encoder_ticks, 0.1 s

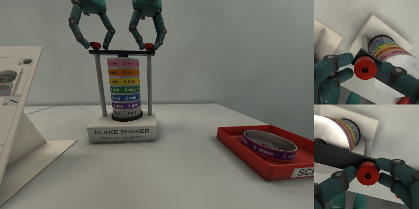R joints 148 46 -114 68 133 -88 124, 565 -103 301, 0 0 -100, 13 -99 0, 25, tips 0 -21 145, 12 20 146, -12 21 146. L joints 146 34 -118 49 140 -89 145, 601 58 303, 1 -3 -100, 34 -94 3, 36, tips 0 27 145, 12 -26 146, -12 -26 146. Torso joints 417. Base. Head -16 14. Camera 190 -26 198, 93 -27 -25, -28 -96 0
3731,2572,756,2821,3560,1051,3461,25,0,-21,145,12,20,146,-12,21,146,3710,2432,707,2609,3636,1030,3702,36,0,27,145,12,-26,146,-12,-26,146,417,0,0,2048,1866,2212

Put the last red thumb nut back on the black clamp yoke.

3702,2584,815,2825,3517,1028,3191,31,0,-25,145,12,22,146,-12,23,146,3709,2432,706,2610,3636,1031,3703,36,0,27,145,12,-26,146,-12,-26,146,418,0,0,2048,1868,2212
